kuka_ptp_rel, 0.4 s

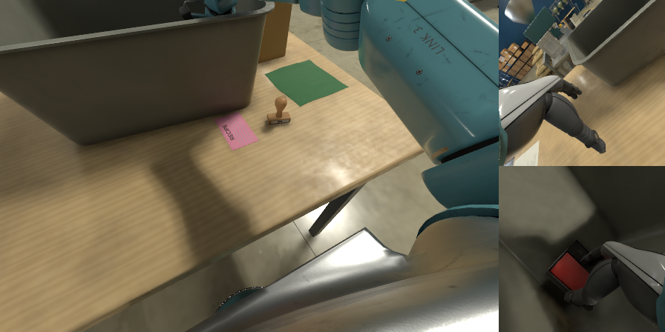R joints 114 15 -121 43 112 -71 22, 658 -207 74, -39 -4 -92, 92 0 -39, 67, tips 16 10 125, 20 92 127, 4 91 126. L joints 116 65 -71 117 -98 94 -129, 481 290 243, 0 0 -100, -100 0 0, 96, tips 15 12 123, 21 -106 124, 4 -106 125. Torso joints 258. Head -27 55. Camera 153 -33 401, 51 -26 -82, -45 -89 0

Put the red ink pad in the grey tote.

R: PTP_REL {A1 -0.33, A2 -0.06, A3 0.06, A4 -0.23, A5 -0.12, A6 0.16, A7 -0.10}
R: GRIP(52.0)
R: SET_thumb({thumb_x -1.7, thumb_y -0.2, thumb_z 0.1})
L: PTP_REL {A1 -0.02, A2 -0.03, A3 -0.02, A4 -0.07, A5 -0.02, A6 -0.02, A7 -0.04}
